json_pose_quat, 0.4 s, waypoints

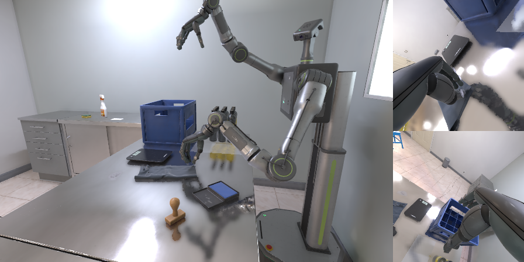R 696 140 612, 0 0 -100, 100 0 0, 114, tips 18 -13 147, 25 124 148, 5 125 149, -15 125 145, -33 123 122. L 628 408 40, 10 19 -98, -97 23 -6, 9, tips 18 -42 148, 25 -69 149, 5 -69 149, -15 -67 144, -33 -69 130. Camera 386 1270 426, 23 -94 -25, -97 -24 -1
{"right": {"position": [0.696, 0.140, 0.612], "rotation": [0.000, -0.707, -0.707, 0.001], "gripper": 0.114, "thumb": [0.018, -0.013, 0.147], "index": [0.025, 0.124, 0.148], "middle": [0.005, 0.125, 0.149], "ring": [-0.015, 0.125, 0.145], "little": [-0.033, 0.123, 0.122]}, "left": {"position": [0.628, 0.408, 0.040], "rotation": [0.100, -0.618, 0.779, 0.043], "gripper": 0.009, "thumb": [0.018, -0.042, 0.148], "index": [0.025, -0.069, 0.149], "middle": [0.005, -0.069, 0.149], "ring": [-0.015, -0.067, 0.144], "little": [-0.033, -0.069, 0.130]}}

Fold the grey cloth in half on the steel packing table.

{"left": {"position": [0.628, 0.408, 0.045], "rotation": [0.099, -0.618, 0.779, 0.044], "gripper": 0.013, "thumb": [0.018, -0.040, 0.148], "index": [0.025, -0.071, 0.149], "middle": [0.005, -0.071, 0.149], "ring": [-0.015, -0.072, 0.144], "little": [-0.033, -0.074, 0.130]}}
